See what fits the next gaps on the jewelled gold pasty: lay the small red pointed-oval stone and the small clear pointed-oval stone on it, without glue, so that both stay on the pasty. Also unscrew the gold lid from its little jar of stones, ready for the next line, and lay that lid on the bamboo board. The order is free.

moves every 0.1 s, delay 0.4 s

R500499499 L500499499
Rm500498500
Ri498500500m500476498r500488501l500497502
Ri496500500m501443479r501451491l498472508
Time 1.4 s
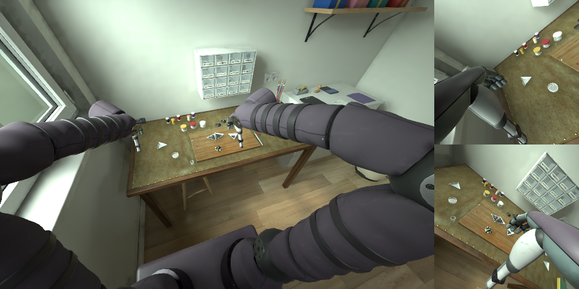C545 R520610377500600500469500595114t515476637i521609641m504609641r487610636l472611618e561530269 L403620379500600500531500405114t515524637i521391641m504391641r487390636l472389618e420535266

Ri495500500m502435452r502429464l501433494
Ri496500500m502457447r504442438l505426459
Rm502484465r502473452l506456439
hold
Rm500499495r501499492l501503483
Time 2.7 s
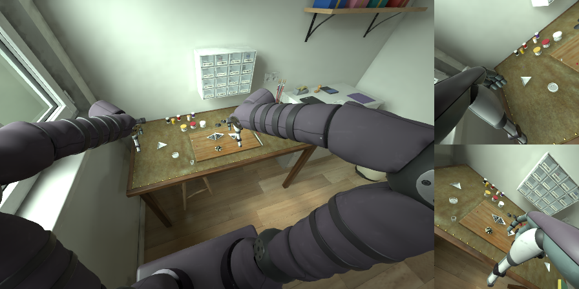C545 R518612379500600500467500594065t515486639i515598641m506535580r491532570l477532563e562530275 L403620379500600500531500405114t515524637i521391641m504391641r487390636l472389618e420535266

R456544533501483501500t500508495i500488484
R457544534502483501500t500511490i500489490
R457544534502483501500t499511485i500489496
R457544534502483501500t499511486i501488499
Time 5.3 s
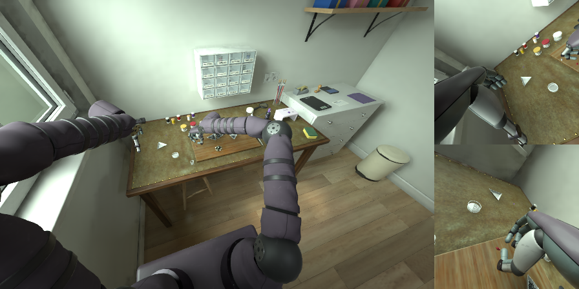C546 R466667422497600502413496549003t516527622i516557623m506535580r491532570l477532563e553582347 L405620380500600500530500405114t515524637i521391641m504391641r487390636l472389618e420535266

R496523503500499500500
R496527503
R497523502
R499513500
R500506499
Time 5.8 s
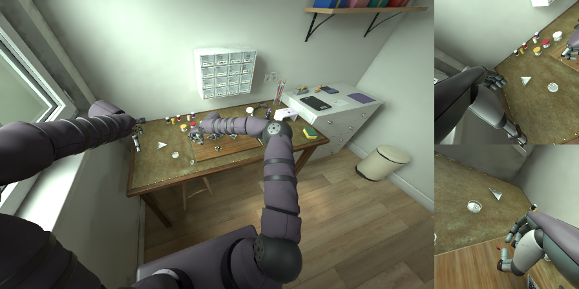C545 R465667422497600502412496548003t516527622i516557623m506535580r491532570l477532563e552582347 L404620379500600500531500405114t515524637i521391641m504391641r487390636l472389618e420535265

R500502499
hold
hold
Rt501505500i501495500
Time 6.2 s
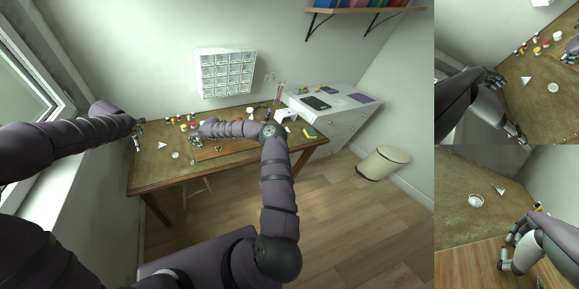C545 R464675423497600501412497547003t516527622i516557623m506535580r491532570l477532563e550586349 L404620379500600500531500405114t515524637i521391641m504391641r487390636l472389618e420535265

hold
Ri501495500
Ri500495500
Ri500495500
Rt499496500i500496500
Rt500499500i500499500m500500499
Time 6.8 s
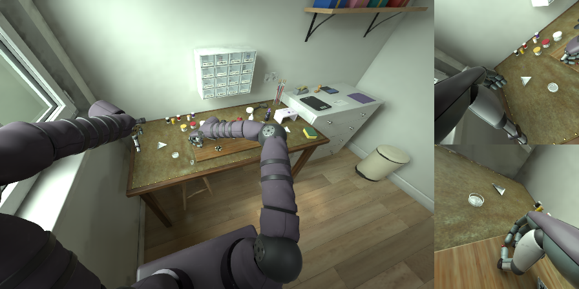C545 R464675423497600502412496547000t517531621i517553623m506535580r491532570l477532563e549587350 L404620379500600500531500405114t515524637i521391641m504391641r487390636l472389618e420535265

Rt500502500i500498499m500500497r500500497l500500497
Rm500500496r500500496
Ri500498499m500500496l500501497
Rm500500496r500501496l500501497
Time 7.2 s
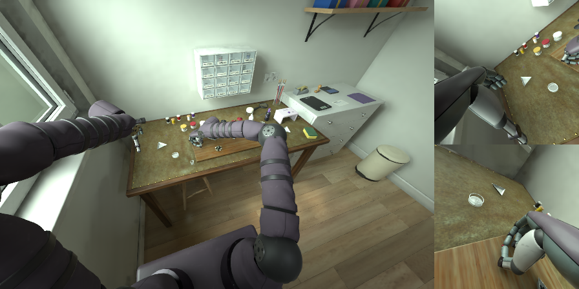C546 R465675423497600502412496548000t517531621i518548622m507535580r491532570l477532563e550587350 L405620380500600500530500405114t515524637i521391641m504391641r487390636l472389618e420535266

Ri500497499m500500496l500501497
Rt500503499m500500497r500501497l500501497
Rm500501497r500501498
hold
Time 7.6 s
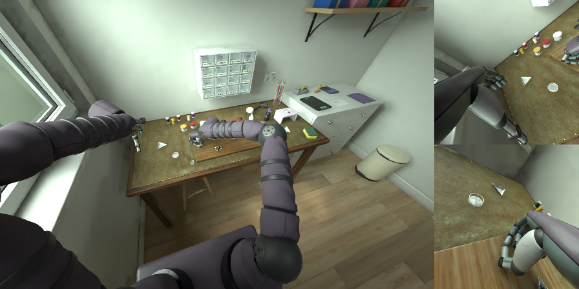C546 R465675423497600502412496548000t517532621i517548622m507535575r491532566l477532559e550587350 L405620380500600500530500405114t515524637i521391641m504391641r487390636l472389618e420535266

hold
R501501496500496500500
R501501493500491500500
R500501490500485500500
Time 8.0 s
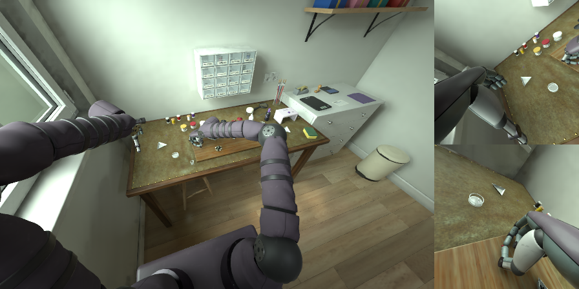C546 R465675423497600502412496548000t517532621i517548622m507536570r491534562l477534556e550587350 L405620380500600500530500405114t515524637i521391641m504391641r487390636l472389618e420535266

R500501487500480500500
R499501485500477500500
R499501484500475500500
R499501484499475500500
R499501484499475500500
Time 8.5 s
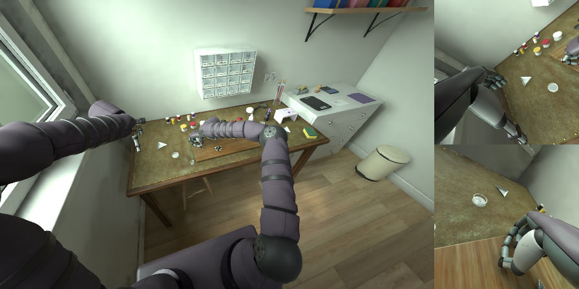C546 R465675422497600502408496539000t516532621i517548622m507536570r491534562l477534556e553591350 L405620380500600500530500405114t515524637i521391641m504391641r487390636l472389618e420535266

R500501484499475500500e496527506
R500501484499475500500e494525505
R500501484499475500500
R499501484500476500500
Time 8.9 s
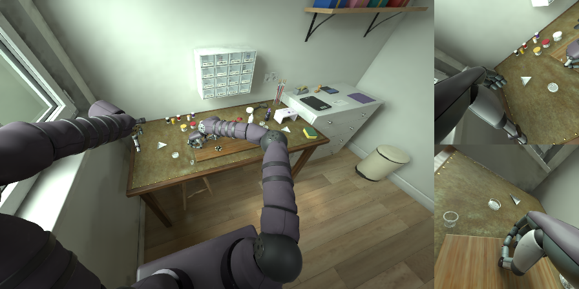C545 R463675417497600501401496513000t516532621i517548622m507536570r491534562l477534556e554599352 L404620379500600500531500405114t515524637i521391641m504391641r487390636l472389618e420535265

R499501486500479500500
R499501489500484500500
R500501492499490500500
hold
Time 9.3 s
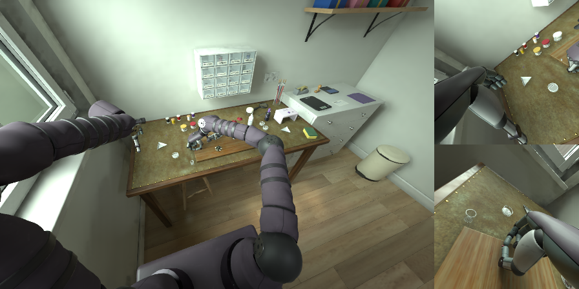C545 R463675413496600500401496487000t516532621i517548622m507536570r491534562l477534556e552605353 L404620379500600500531500405114t515524637i521391641m504391641r487390636l472389618e420535265

hold
hold
hold
R500499499
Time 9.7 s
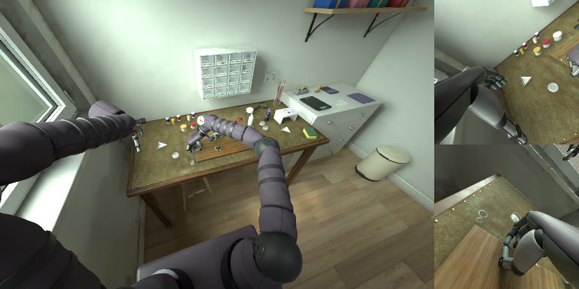C545 R463676410496600499404496472000t516532621i517548622m507536570r491534562l477534556e551607354 L404620379500600500531500405114t515524637i521391641m504391641r487390636l472389618e420535265

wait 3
Rt501502500r500500499
R500500499t500501500i500499499
R500501499t500499500i500501500r500500501
Rt499497500i499503500r500500501
Rt499495500i499505500
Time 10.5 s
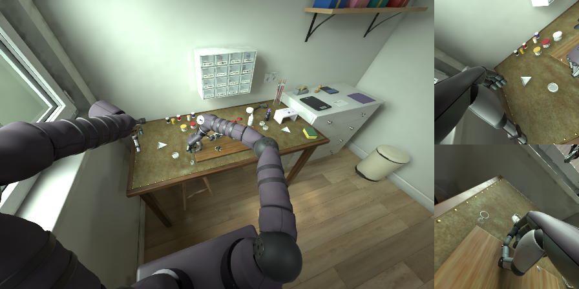C545 R463675409496600499405496470000t516532621i518547622m507536570r491534561l477534556e550607354 L404620379500600500531500405114t515524637i521391641m504391641r487390636l472389618e420535265

Rt499491502i498510500m500500503r500499503l500499503
Rt500492502i499510501m500501504r500498505l500499505
Rt500493502m500501505r500498506l500499505
Ri500501500m500499506l500499503
R500501499i500498500m500499505r500500503l500499502
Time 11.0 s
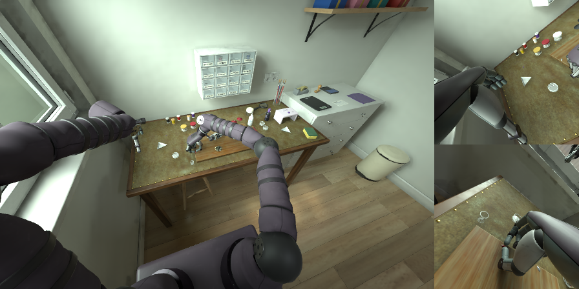C545 R462676409496600499405496470001t516528621i517553622m507536571r491534563l477533556e550608354 L404620379500600500531500405114t515524637i521391641m504391641r487390636l472389618e420535265

R498501498t501497501
R497501498
R495501497t501498501
R495501497t501500501
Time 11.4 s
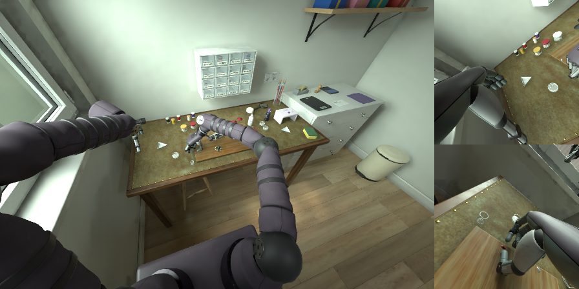C546 R464676410497600499405496470008t515523621i516559623m507535578r491532569l477532562e551608354 L405620380500600500530500405114t515524637i521391641m504391641r487390636l472389618e420535266

R494501496m500500501
R493502496t500501501
R493502496t500501501
R494502497t500501501
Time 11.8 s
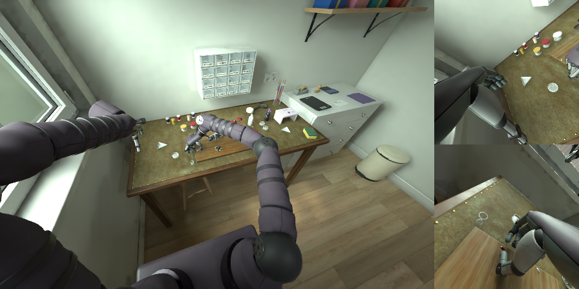C545 R461675409497600499405497470010t516521621i516558623m507535579r491532570l477531562e549607354 L404620379500600500531500405114t515524637i521391641m504391641r487390636l472389618e420535265

R495502497t500501501
R496502497t500501501
R496502497
R496502497
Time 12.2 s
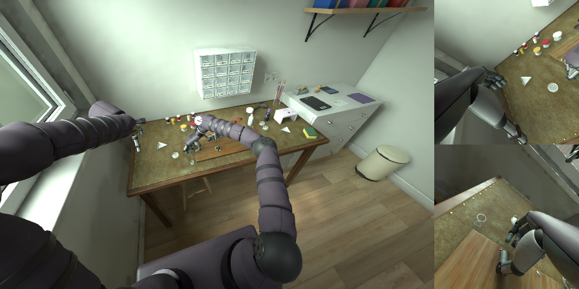C545 R459675408497600499405496470008t516523622i516558623m507535580r491532570l477531562e548607354 L404620379500600500531500405114t515524637i521391641m504391641r487390636l472389618e420535265

R496502497t500501501
R496502497
R496502497t499501501
hold
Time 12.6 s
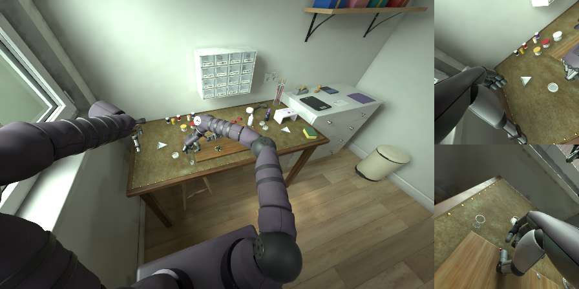C545 R458675408497600499405497470007t516524622i516558623m507535580r491532570l477531562e547607354 L404620379500600500531500405114t515524637i521391641m504391641r487390636l472389618e420535265

hold
hold
R499494498t500504500i500498500
R499488501500502500500t501504499i501497498m500500499r500500499
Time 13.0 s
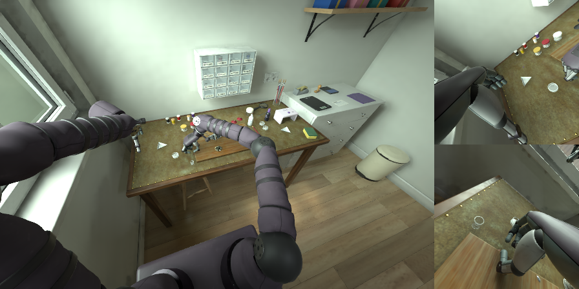C545 R457675408497600499405497470007t516524622i516558623m507535580r491532570l477531562e547607354 L404620379500600500531500405114t515524637i521391641m504391641r487390636l472389618e420535265

R498483513500510500500t501508497i501492496m500500496r500501497l500501497
R498482527500520500500t501511496i502489494r500500496
R497487540501528500500t500497501i500502502m499500502r500500501l500500501
R496491546501533500500t500495503i499506504m499500503
R496495549501535501500e484496501
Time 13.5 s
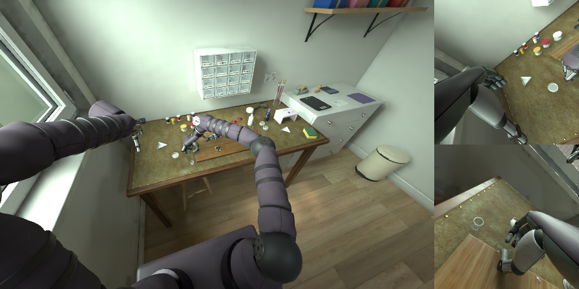C545 R457674408497600499404497471002t516528621i517556622m507535579r491532569l477532562e546605354 L403620379500600500531500405114t515524637i521391641m504391641r487390636l472389618e420535265

R496495549501535501500m500500501
R497496544501531501500
R497497535501524500500
R499498522501516500500
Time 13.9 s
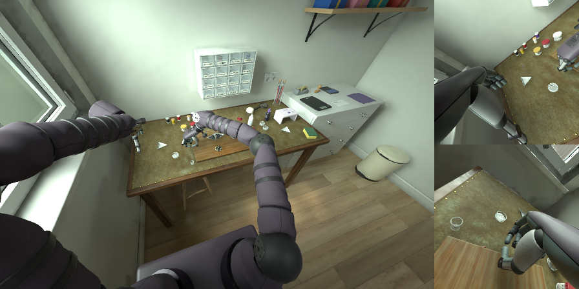C546 R457670421497600499400497500001t517529622i517555623m506535579r491532569l477532562e543602354 L405620380500600500530500405114t515524637i521391641m504391641r487390636l472389618e420535266

hold
hold
hold
hold
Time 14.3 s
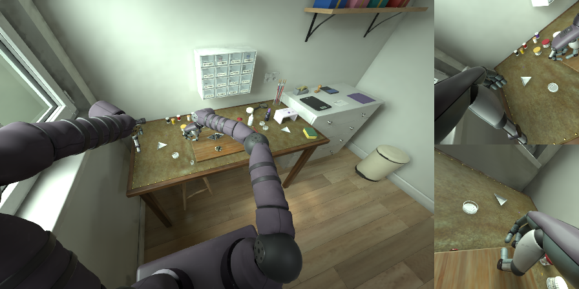C546 R457670434497600500405497532002t517528622i517556623m506535580r491533570l477532562e538602354 L405620380500600500530500405114t515524637i521391641m504391641r487390636l472389618e420535266

hold
R500508501
R499517503
R499521503
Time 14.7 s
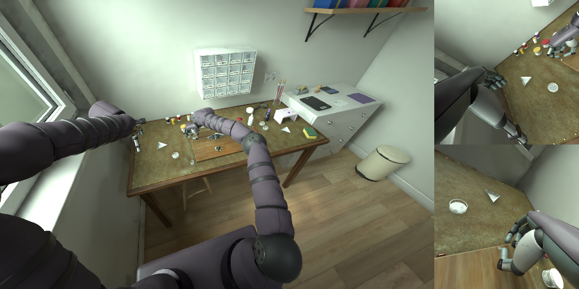C546 R456670436497600501407496537002t517528622i517556623m506535580r491533570l477532562e537601354 L405620380500600500530500405114t515524637i521391641m504391641r487390636l472389618e420535266

R499517501
R500509500501500500500
hold
R501502499
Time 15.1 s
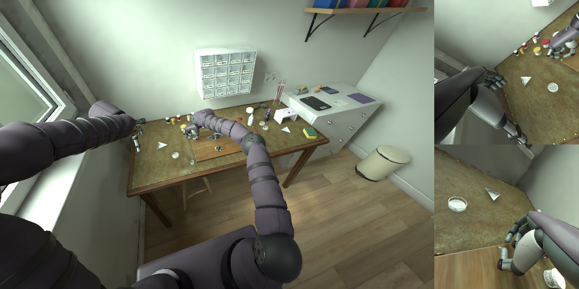C546 R456674437497600501407497536002t517528622i517556623m506535580r491533570l477532562e536604354 L405620380500600500530500405114t515524637i521391641m504391641r487390636l472389618e420535266

hold
Rt500499500
hold
Rt500505500i500495500
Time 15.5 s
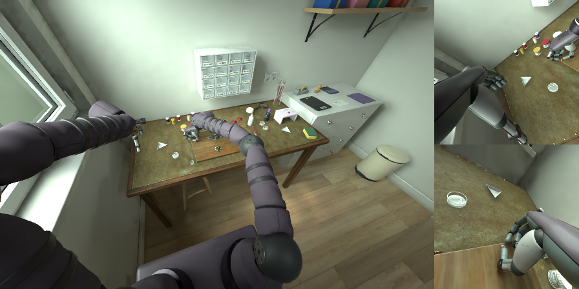C546 R456676437497600502407496536002t517528621i517556623m506535580r491533570l477532562e536605354 L405620380500600500530500405114t515524637i521391641m504391641r487390636l472389618e420535266

Rt500505501
Ri500495500
Ri500495500
Ri501495500
Rt500501500i501495500
Rt500502500
Rt500500499i500499499
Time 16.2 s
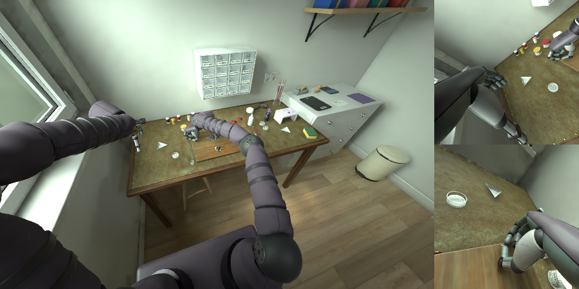C546 R456676437497600502407496536000t517533622i517552623m507534579r491533570l477532562e536605354 L405620380500600500530500405114t515524637i521391641m504391641r487390636l472389618e420535266

Rt500502499i500497498m500501497r500500497l500500497
Rm500500496r500500496
Rm500500496l500501497
Rm500500496r500501496l500501497
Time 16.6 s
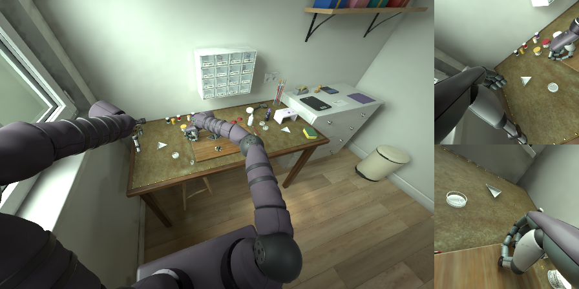C546 R456676437497600502407496536000t517533622i518549623m506535579r491533570l477532562e536605354 L405620380500600500530500405114t515524637i521391641m504391641r487390636l472389618e420535266

hold
Rm500500496r500501497l500501497
hold
hold
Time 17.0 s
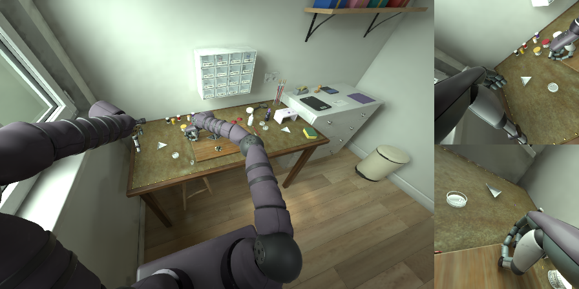C546 R456676437497600502407496536000t517533621i517548623m507535575r491533565l477533558e536605354 L405620380500600500530500405114t515524637i521391641m504391641r487390636l472389618e420535266

R502501495500495500500m500501499r500501499
R503501491500490500500
R505501487500484500500
R505501483500480500500
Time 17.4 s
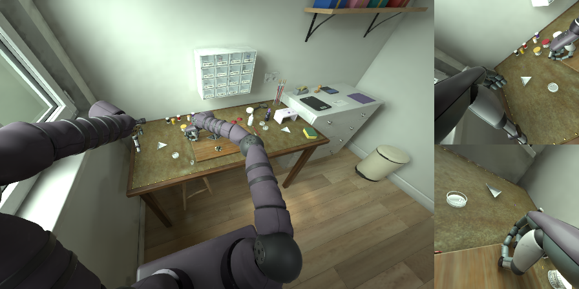C546 R456676437497600502407496536000t517533621i517548623m507535571r491534562l477534556e536605354 L405620380500600500530500405114t515524637i521391641m504391641r487390636l472389618e420535266

R506501481500477500500
R506501480499476500500
R506501480499475500500
R506501479499475500500
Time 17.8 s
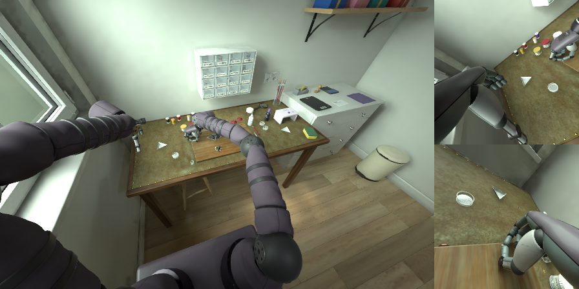C546 R457676435496600502404496526000t517533621i517548623m507536570r491535561l477534556e536606354 L405620380500600500530500405114t515524637i521391641m504391641r487390636l472389618e420535266

R505501479499475500500
R505501479499475500500
R504501482500479500500
R503501486500484500500
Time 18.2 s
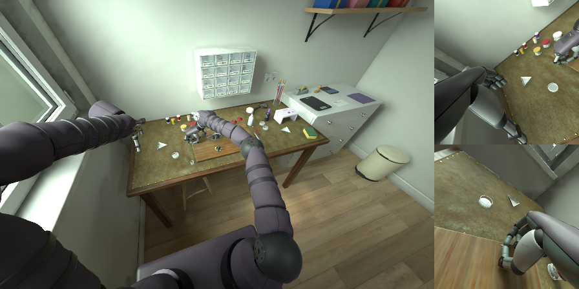C546 R459676429496600501400496498000t516533621i517548623m507536570r491535561l477534556e536609355 L405620380500600500530500405114t515524637i521391641m504391641r487390636l472389618e420535266

R502501490500490500500
hold
hold
hold
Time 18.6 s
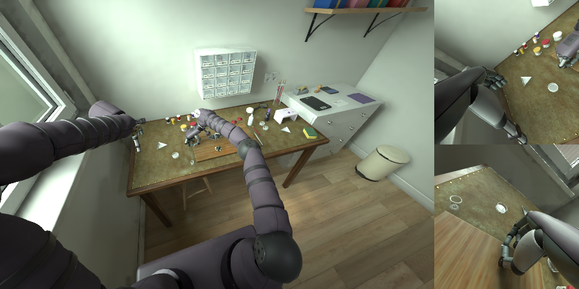C546 R460676424496600500403496475000t516533621i517548623m507536570r491535561l477534556e533611355 L405620380500600500530500405114t515524637i521391641m504391641r487390636l472389618e420535266

hold
hold
R500499499
hold
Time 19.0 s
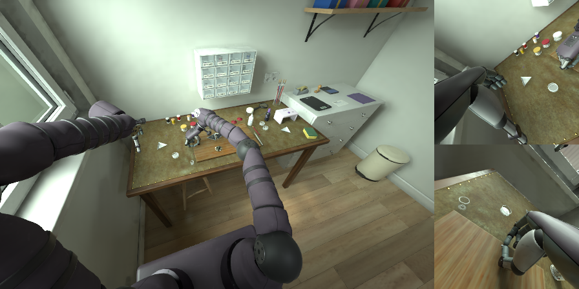C546 R460676423496600500405496470000t516533621i517548623m507536570r491535561l477534556e533611355 L405620380500600500530500405114t515524637i521391641m504391641r487390636l472389618e420535266

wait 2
Ri500498499
R501501499t500501500i500499500
Rt500498500i500502500
Rt499496501i499504500
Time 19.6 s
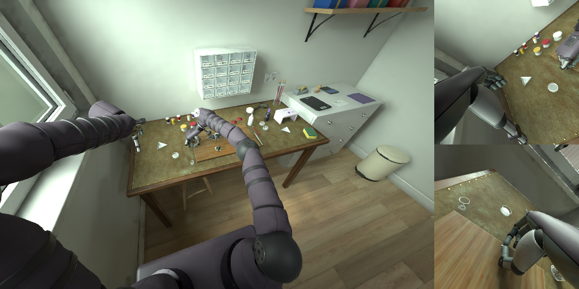C546 R460676423496600500405496470000t517533622i517548622m507536570r491535561l477534556e532611355 L405620380500600500530500405114t515524637i521391641m504391641r487390636l472389618e420535266

R501501498t499492502i499509500m500500502r500499501l500500501
Rt499490502i499510500m500500503r500498505l500499504
Rt499491502i499506500r500498506l500498505
Rt500493500i500501500m500499507r500499506l500499505
R501501499l500499503
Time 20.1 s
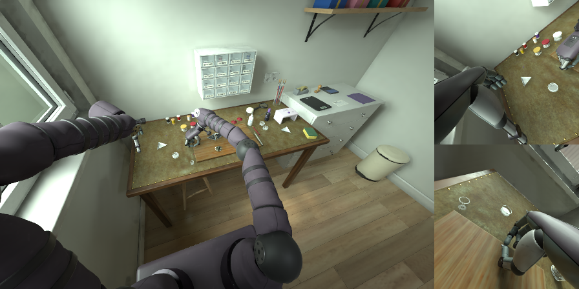C546 R460676422496600500405496470000t516531621i517553622m507536570r491535562l477534556e532611355 L405620380500600500530500405114t515524637i521391641m504391641r487390636l472389618e420535266

R499501499m500500505r500500502
R497500498
R495500497
R495501497t501500500
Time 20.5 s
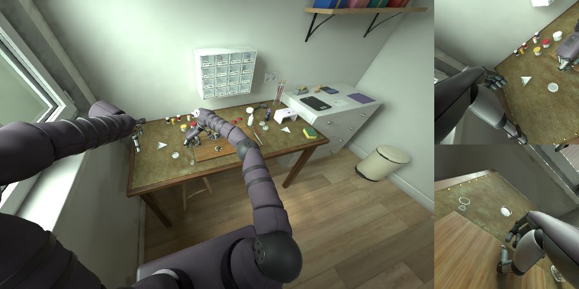C546 R460676422496600500405496470008t516523621i516558622m507535578r491532569l477532562e533611355 L405621380500600500530500405114t515524637i521391641m504391641r487390636l472389618e420535266

R494501497r500500501
R494501497t501502500
R494500496t500502501
R494500496
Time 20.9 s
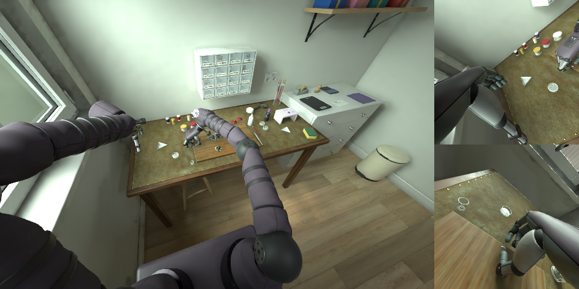C546 R459676422496600500405496470010t516521621i516558622m507535579r491533570l477531562e532611355 L405620380500600500530500405114t515524637i521391641m504391641r487390636l472389618e420535266

R494500496t500501502
Rt500501502
R496501497
R496501497t499501501
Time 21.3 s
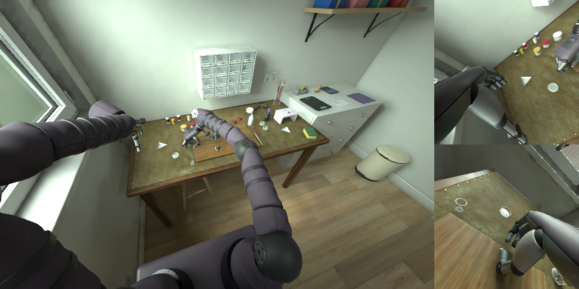C546 R457676422496600500405496470007t517524621i516558622m507535579r491533570l477531562e531611355 L405620380500600500530500405114t515524637i521391641m504391641r487390636l472389618e420535266

R496501497t499501501
R496501497
R496501497
hold
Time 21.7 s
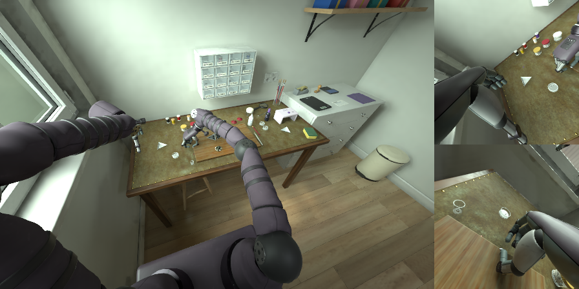C546 R456676421496600500405496470007t516524622i516558622m507535579r491533570l477531562e530611355 L405620380500600500530500405114t515524637i521391641m504391641r487390636l472389618e420535266

R497502498
hold
hold
hold
